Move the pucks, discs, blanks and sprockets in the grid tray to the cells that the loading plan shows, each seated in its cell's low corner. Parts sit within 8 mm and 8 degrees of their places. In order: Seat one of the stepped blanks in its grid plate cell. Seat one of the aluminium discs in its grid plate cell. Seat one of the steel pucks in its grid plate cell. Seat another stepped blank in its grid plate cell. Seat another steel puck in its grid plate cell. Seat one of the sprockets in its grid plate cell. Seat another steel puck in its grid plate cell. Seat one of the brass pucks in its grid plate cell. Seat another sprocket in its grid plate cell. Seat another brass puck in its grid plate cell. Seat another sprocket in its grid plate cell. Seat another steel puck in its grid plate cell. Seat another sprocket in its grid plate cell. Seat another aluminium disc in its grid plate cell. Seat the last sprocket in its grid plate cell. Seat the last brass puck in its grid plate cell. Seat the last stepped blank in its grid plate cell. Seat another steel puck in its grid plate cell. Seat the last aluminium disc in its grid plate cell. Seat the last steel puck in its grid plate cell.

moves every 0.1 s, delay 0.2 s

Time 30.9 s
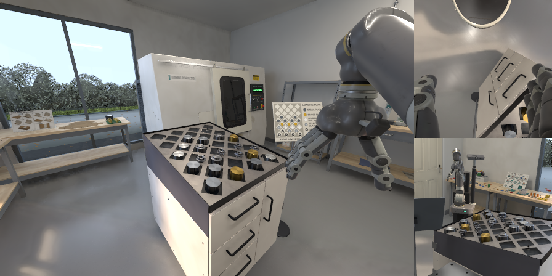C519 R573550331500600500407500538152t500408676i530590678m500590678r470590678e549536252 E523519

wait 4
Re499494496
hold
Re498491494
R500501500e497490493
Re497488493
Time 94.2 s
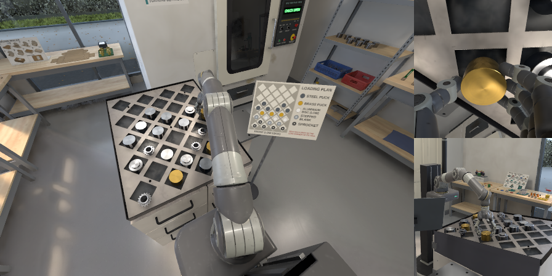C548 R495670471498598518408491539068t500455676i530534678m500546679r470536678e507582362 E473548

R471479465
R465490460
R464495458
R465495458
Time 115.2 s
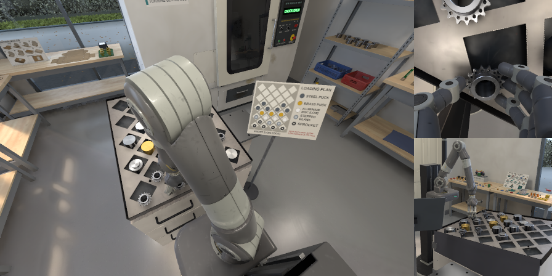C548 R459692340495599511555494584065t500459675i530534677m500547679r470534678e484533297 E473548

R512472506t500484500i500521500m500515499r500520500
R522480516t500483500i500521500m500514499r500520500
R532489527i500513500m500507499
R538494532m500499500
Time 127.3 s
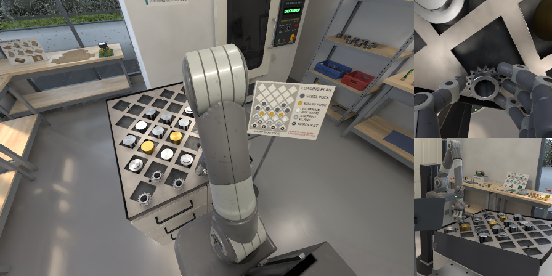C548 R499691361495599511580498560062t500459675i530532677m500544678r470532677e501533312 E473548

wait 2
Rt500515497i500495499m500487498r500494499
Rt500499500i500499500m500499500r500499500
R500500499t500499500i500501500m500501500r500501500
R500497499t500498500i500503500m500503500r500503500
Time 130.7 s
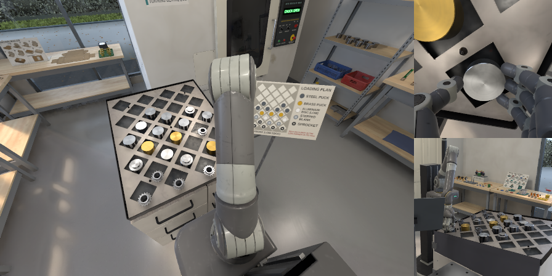C548 R536692392495599511580498560069t500456675i530538677m500548678r470537677e512543332 E473548

R500485500i500486497
R500475500t500529493
R499467501
R495467509
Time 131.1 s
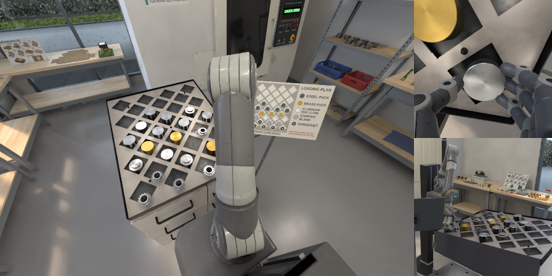C548 R536685392495599511580498560068t500455675i530536678m500547678r470535677e511540328 E473548

R490473519
R484482531
R480488538
R479492540
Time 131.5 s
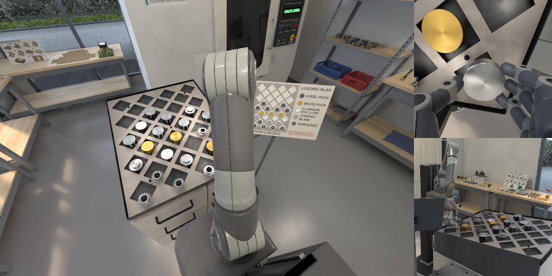C548 R532674400495599511580498560068t500455675i530536677m500547678r470535677e507538325 E473548

R478493540
R478493540
R479495539
R483502531
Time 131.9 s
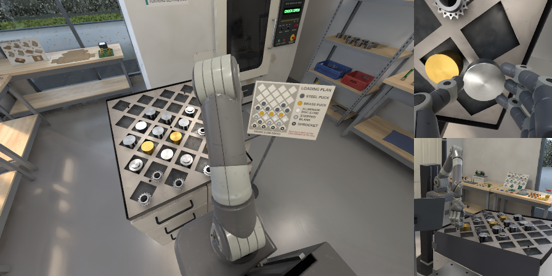C548 R522671418495599510580498560068t500455675i530536677m500547678r470535677e502545333 E473548

R489510522
R494518512
R498523505
R499523502
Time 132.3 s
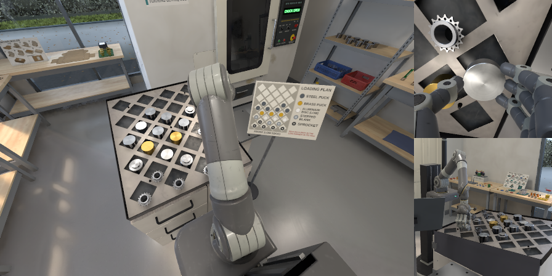C548 R517674428495599510580498560068t500455675i530536677m500547678r470535677e499551339 E473548

R500519501
R502514498
R503509495
R502506495
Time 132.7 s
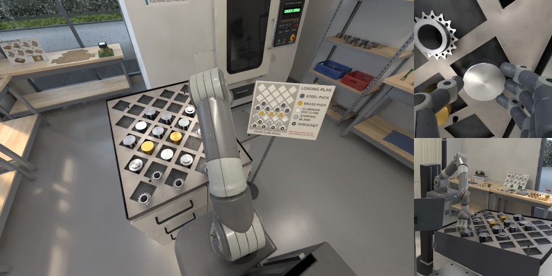C548 R516684429495599510580498560068t500455675i530536677m500547678r470535677e499557344 E473548

R501504496
hold
hold
hold
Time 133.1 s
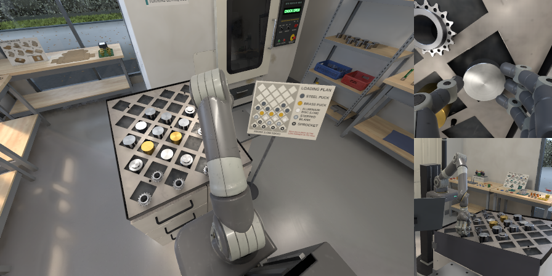C548 R517687427495599511580498560068t500455675i530536677m500547678r470535677e500557345 E473548

R500500499t500515498i500493499m500487499r500494499
Rt500499500i500499500m500499500r500499500
R500499499t500499500i500501500m500501500r500502500
R500496498t500498500i500503500m500503500r500503500
R500483497t500497500i500504500m500503500r500504500
R500469496t500492500i500512500m500507500r500512500
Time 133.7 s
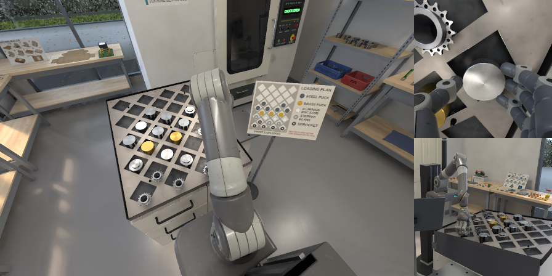C548 R517686427495599511580498560073t500453676i530538678m500549678r470537678e500557344 E473548

R492469498500498500500t500489500i500517500m500511500r500517500
R481479502500496499500i500513500m500507500
R469488506500494499500m500501500r500508500
R462492507500493499500
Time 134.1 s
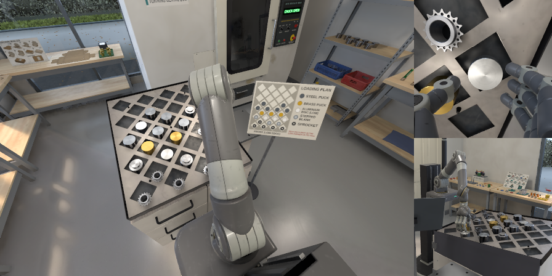C548 R516676427494599511579498561086t500447676i530549678m500556679r470548678e499552340 E473548

R460494507500493499500
R462497507500493499500
R469503506500494500500
R479508505500496500500
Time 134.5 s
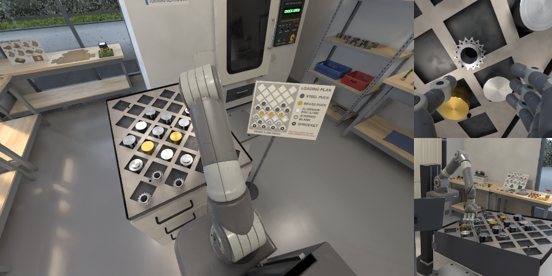C548 R498672430495599511572496569092t500442676i530555678m500557679r470555678e492552338 E473548

R490506503
R497501501
hold
hold
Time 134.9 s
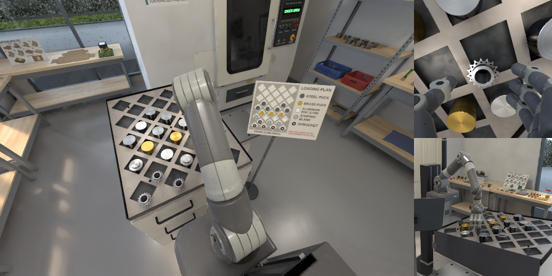C548 R491674431495599510569496573092t500442676i530555678m500557679r470555678e489555339 E473548

R499515502t500505500i500495500m500497499r500495500
R499528504t500512500i500488500m500489499r500488500
R499526503t500512500i500488500m500488500r500488500
R499514501t500512500i500488500m500488500r500488500
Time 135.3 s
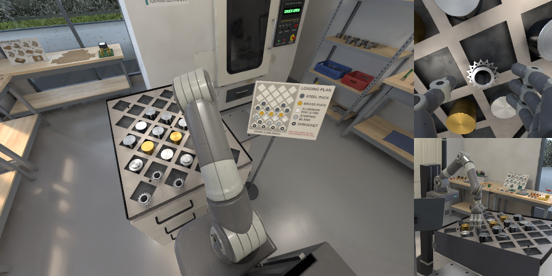C548 R490676432495599511569496573091t500443676i530555678m500556678r470555678e489556340 E473548

R500505499t500512500i500488500m500488500r500488500
Rt500512500i500488500m500488500r500488500
Rt500504499i500499500m500498500r500499500
Rt500514497i500497499m500492499r500497499
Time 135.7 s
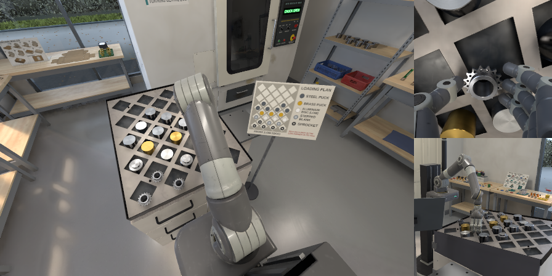C548 R490684432495599510569496573064t500456676i530539678m500543678r470539678e489560344 E473548

Rt500525493i500493498m500486497r500493498
R500500501t500528492i500490497m500482496r500490497
R501498501t500529491i500487497m500476495r500488497
R501492500t500528492m500475495
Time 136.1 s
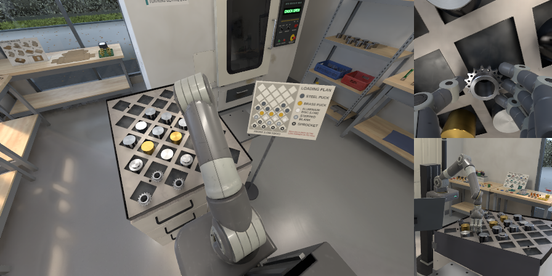C548 R490684432495599511569496573061t500460675i530533677m500545678r470533677e489560343 E473548

R500484500
R500474500
R501468498
R510471489
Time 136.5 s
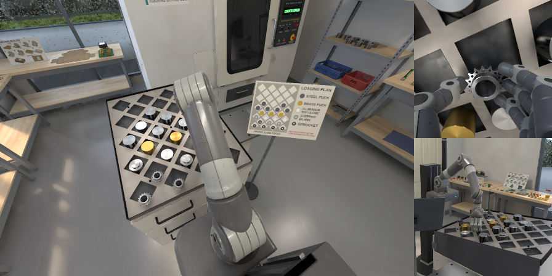C548 R490679432495599511569496573061t500461675i530533677m500545678r470532677e489557341 E473548

R520479479
R529490470
R535499465
R537503463
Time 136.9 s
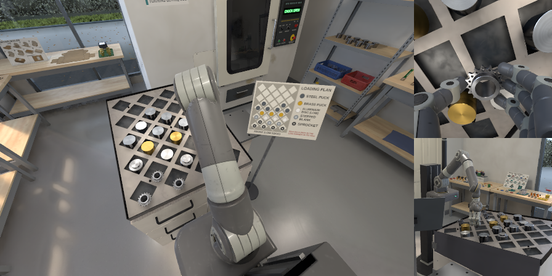C548 R496669426495599511569496573061t500461675i530533677m500545678r470532677e494547333 E473548

R538504462
R537505462
R537505462
R537505463
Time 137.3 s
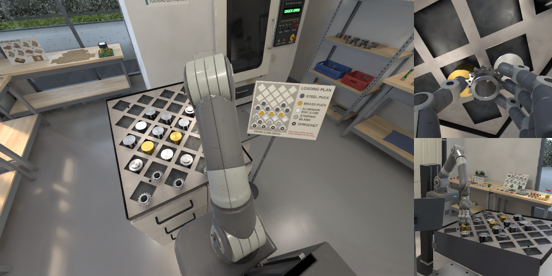C548 R513670409494599511569496573061t500461675i530533677m500545678r470532677e502539325 E473548

R537505463
R537505463
R535506464
R528511472
